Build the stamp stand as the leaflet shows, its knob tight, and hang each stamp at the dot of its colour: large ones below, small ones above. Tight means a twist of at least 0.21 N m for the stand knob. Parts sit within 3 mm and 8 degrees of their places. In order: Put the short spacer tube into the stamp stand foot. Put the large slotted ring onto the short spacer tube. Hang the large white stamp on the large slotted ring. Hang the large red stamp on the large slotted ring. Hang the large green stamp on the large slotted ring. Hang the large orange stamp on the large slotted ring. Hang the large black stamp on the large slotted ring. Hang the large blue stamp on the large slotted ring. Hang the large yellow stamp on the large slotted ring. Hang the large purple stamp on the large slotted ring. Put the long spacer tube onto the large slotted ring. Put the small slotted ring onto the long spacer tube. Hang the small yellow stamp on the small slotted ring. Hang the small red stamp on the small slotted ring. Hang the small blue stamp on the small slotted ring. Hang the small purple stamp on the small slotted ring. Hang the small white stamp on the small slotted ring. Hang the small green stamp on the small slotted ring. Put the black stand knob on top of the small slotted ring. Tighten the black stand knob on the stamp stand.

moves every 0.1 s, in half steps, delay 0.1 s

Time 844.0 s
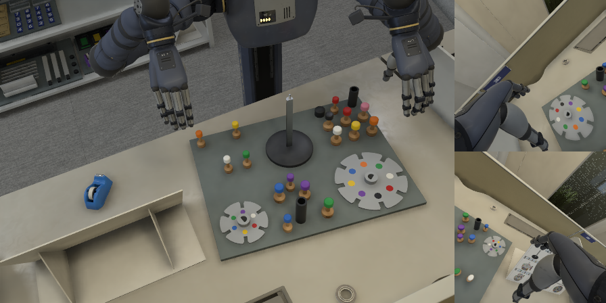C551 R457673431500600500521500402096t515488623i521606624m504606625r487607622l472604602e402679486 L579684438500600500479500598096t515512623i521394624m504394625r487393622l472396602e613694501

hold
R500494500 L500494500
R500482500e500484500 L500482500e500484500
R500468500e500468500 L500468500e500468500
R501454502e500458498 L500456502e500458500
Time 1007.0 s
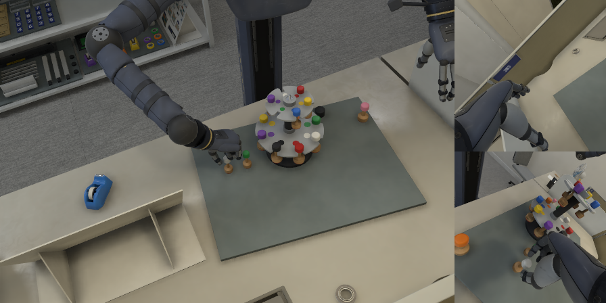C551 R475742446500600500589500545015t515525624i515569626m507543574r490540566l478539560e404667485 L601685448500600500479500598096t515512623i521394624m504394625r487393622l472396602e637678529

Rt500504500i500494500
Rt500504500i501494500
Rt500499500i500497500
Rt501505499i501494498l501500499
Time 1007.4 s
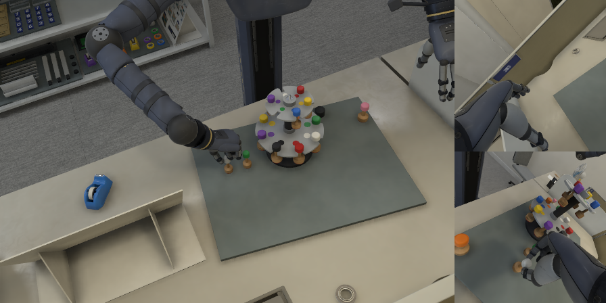C551 R475742446500600500589500545008t515530625i516562626m507543574r490540566l478539560e404667485 L601685448500600500479500598096t515512623i521394624m504394625r487393622l472396602e637678529

Rt501511497i502489496m500500497r500500497l501500497
Rt501516495i502487495
Rm500500497r500500497l501500497
R503488505t502516495i502486495m500500497r500500497l501501497
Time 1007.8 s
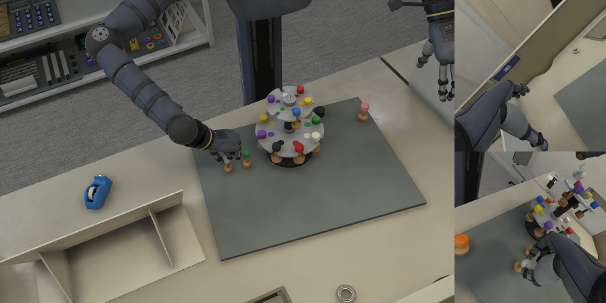C551 R475742446500600500589500545006t515530624i516560625m507544572r490540564l479539557e404667485 L601685448500600500479500598096t515512623i521394624m504394625r487393622l472396602e637678529

R507468512t502515496m500500497
R516448529500502500500m500500497r500500497l500500498e483472510
R531436551500504500500m500500497r500501497l500500498e478466515
R540430564500506500500e480468516
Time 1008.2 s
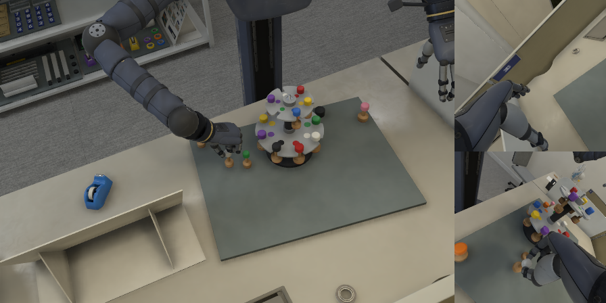C551 R477734451500600500590500544006t515531624i516560625m507544568r490540560l479540554e401662488 L601685448500600500479500598096t515512623i521394624m504394625r487393622l472396602e637678529

R541428568m500500497r500501498l500501498
R540428570502504500500
R540430570502506500500m500500497r500501498
R541428568
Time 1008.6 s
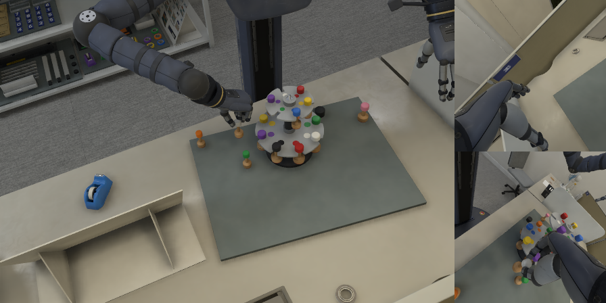C551 R487718466500600500591500541006t515531624i516560625m507544565r490541558l478540552e398656490 L601685448500600500479500598096t515512623i521394624m504394625r487393622l472396602e637678529

R543428568500504498500m500501498r500501499l500501499
R550434566500506498500e513472489
R562444559500506500500e530468470
R574468541502506500500r499501499e551476453
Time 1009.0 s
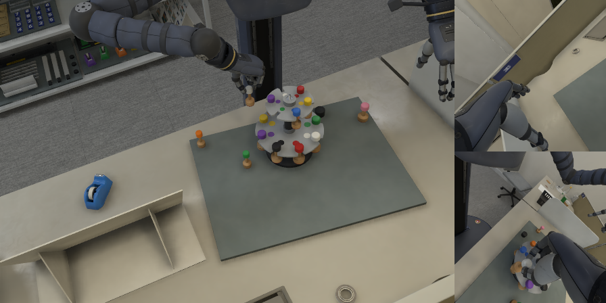C551 R495705479500600499593500538006t515531624i516560625m507545562r490542556l478541551e399652489 L601685448500600500479500598096t515512623i521394624m504394625r487393622l472396602e637678529

R581500514502506500500e565490444
R570518493
R544518480500504498500
R520510478
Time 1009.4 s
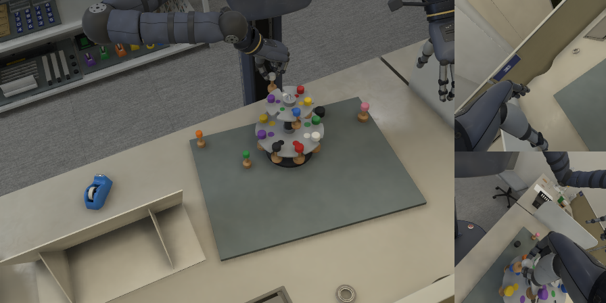C551 R512703483499600500594501535006t515531624i516560625m507545562r489543556l478542551e411649478 L601685448500600500479500598096t515512623i521394624m504394625r487393622l472396602e637678529

R506504485
R502500492
hold
hold
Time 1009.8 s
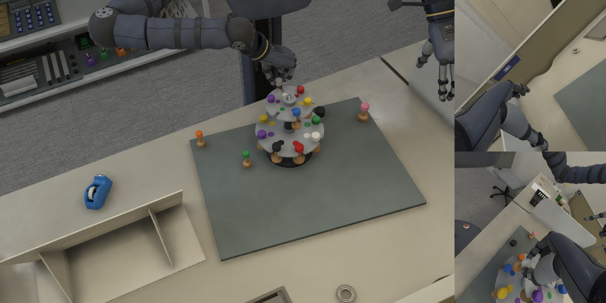C551 R514704480500600500594500533006t515531624i516560625m507545562r489543556l478542551e414650477 L601685448500600500479500598096t515512623i521394624m504394625r487393622l472396602e637678529

hold
hold
R502500490
R507500481
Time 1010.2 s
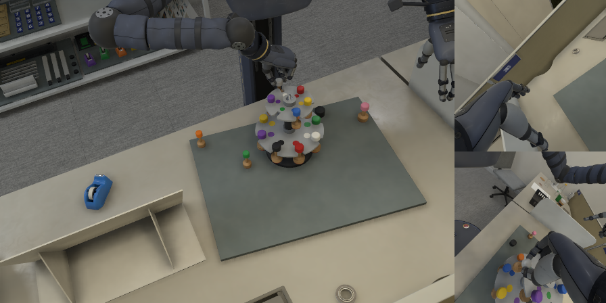C551 R515704479500600500594500533006t515531624i516560625m507545562r489543556l478542551e414650476 L601685448500600500479500598096t515512623i521394624m504394625r487393622l472396602e637678529

R508500477
R508500477
R504502484
R502506492
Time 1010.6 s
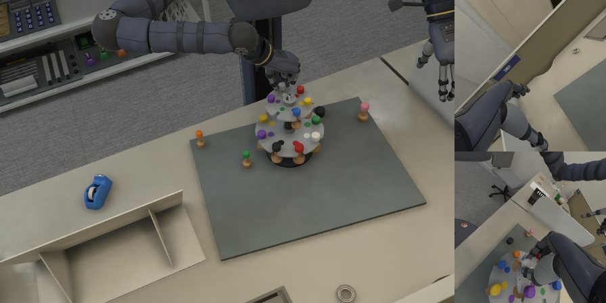C551 R516704474500600500594500533006t515531624i516560625m507545562r489543556l478542551e416651475 L601685448500600500479500598096t515512623i521394624m504394625r487393622l472396602e637678529

hold
R500502500
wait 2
Rt501508498i501493498
Rt501500500i500499500
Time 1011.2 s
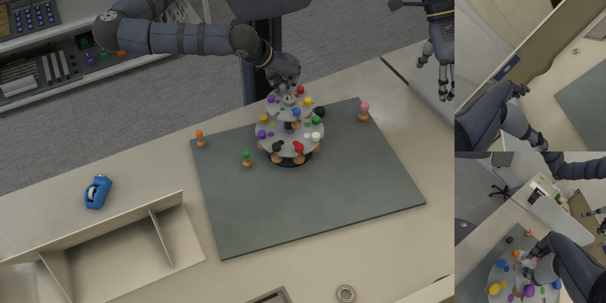C551 R516705474500600500594500533007t515531624i516561625m507545562r489543556l478542551e416651475 L601685448500600500479500598096t515512623i521394624m504394625r487393622l472396602e637678529

Rt500498500i500501500
Rt500497500i500502500
Rt500497500i500504500
Rt500494500i500508500m500500502r500499502l500499501
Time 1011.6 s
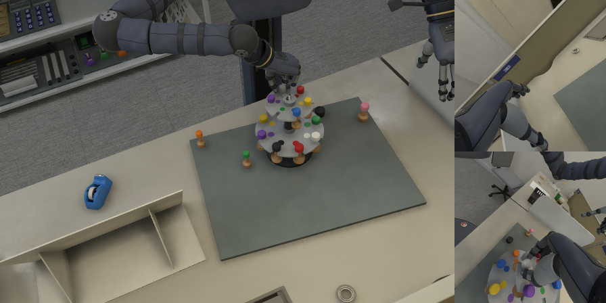C551 R516705474500600500594500533010t515528624i515563626m507545562r489543556l478542551e416651475 L601685448500600500479500598096t515512623i521394624m504394625r487393622l472396602e637678529

Rt500496500i500506500m500499507r501497503l501497503
Rm500498508r500498506l501498505
Rm499499507r500499504
Rm499500505r500500503l500500502
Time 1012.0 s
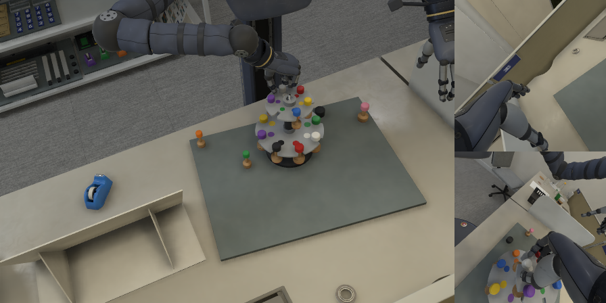C551 R516705474500600500594500533017t515524624i515569626m507543570r490540561l479539555e416651475 L601685448500600500479500598096t515512623i521394624m504394625r487393622l472396602e637678529

R500488500m500500502r500500502l500500502
R500468500m500500502r500500502
R486458488498506500500r500500502e485476511
R466458471500518500500r500500502l501500502e468476523
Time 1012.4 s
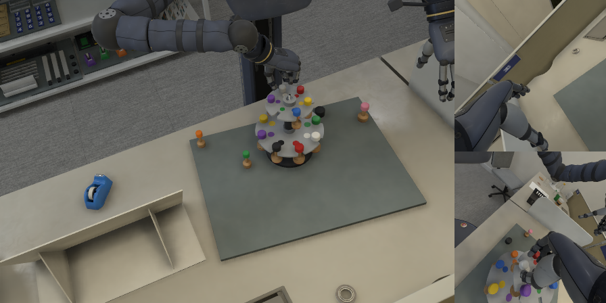C551 R515699473500600499595500532017t515524624i516570626m506543573r490540564l478539557e415648476 L601685448500600500479500598096t515512623i521394624m504394625r487393622l472396602e637678529

R447468456500530500500r500500502e450488535
R437480447500534500500r500500502e447494540
R435496445500536500500l500500501e453498540
R441510446500536500500
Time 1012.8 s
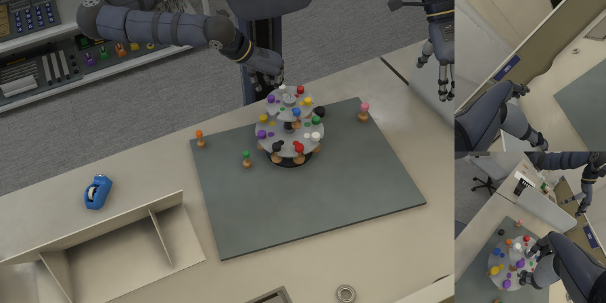C551 R502695462500600500600500507017t515524624i516570626m506543573r490540566l479539559e404647484 L601685448500600500479500598096t515512623i521394624m504394625r487393622l472396602e637678529

R450526454500536500500
R460544463500536500500
R469562474500536500500
R476574480500536502500
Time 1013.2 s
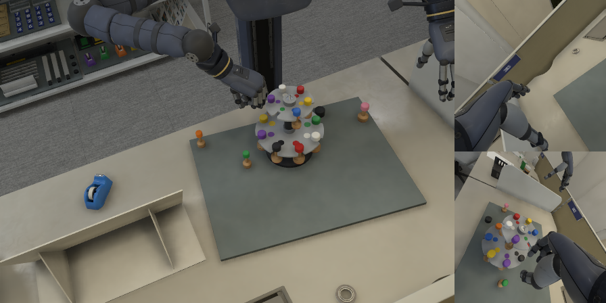C551 R493704454501600500598499480017t515524624i516570626m506543573r490540566l479539560e397650491 L601685448500600500479500598096t515512623i521394624m504394625r487393622l472396602e637678529

R481582485500536502500
R484588488500536500500e497522505
R488586489498532500500e500520500
R490582491498528500500
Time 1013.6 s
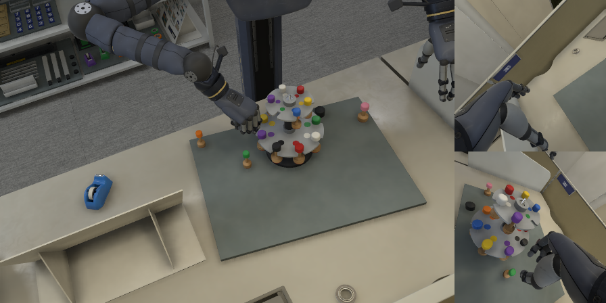C551 R489723451500600500589500455017t515524624i516570626m506543573r490540566l479539560e397655492 L601685448500600500479500598096t515512623i521394624m504394625r487393622l472396602e637678529

R493568494500522500500
R497548497
R498530500498504500500
R500516500
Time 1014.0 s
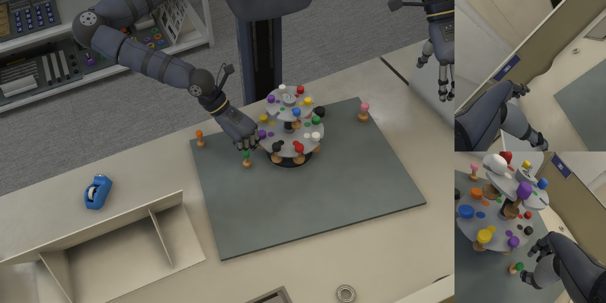C551 R488734450500600500584500446017t515524624i516570626m506543574r490540566l479539560e397660491 L601685448500600500479500598096t515512623i521394624m504394625r487393622l472396602e637678529

R500506500
R500502500
hold
hold
R500516500
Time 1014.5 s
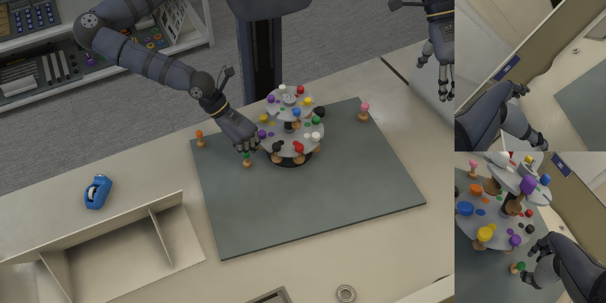C551 R488735450500600500584500445017t515524624i516570626m506543574r490540566l479539560e398660491 L601685448500600500479500598096t515512623i521394624m504394625r487393622l472396602e637678529

R500530500501500502500
R500528500
R500522500
R498514500
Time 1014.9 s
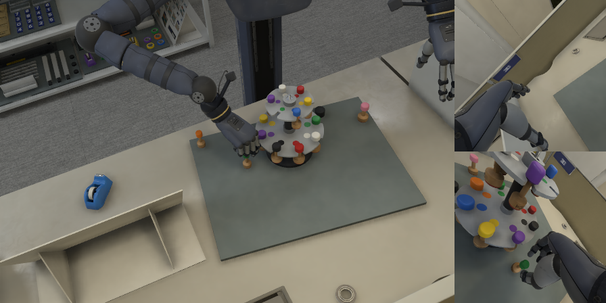C551 R488740450499600501584501446017t515524624i516570626m506543574r490540566l479539560e399662490 L601685448500600500479500598096t515512623i521394624m504394625r487393622l472396602e637678529

R500508502
hold
R500500500
hold
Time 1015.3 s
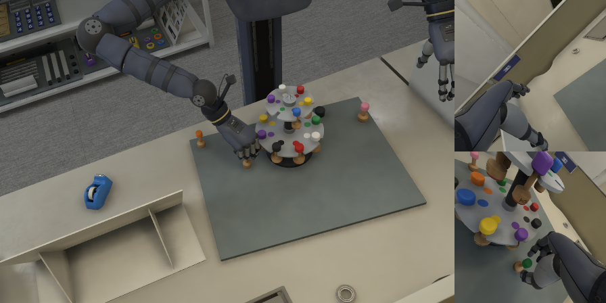C551 R488742450499600500584501446017t515524624i516570626m506543574r490540566l479539560e399663490 L601685448500600500479500598096t515512623i521394624m504394625r487393622l472396602e637678529

hold
Rt500505500i499495500
R500500500i500494500
Rt500505500i500494500
Rt500505500i501493500
Rt500504500i500493500
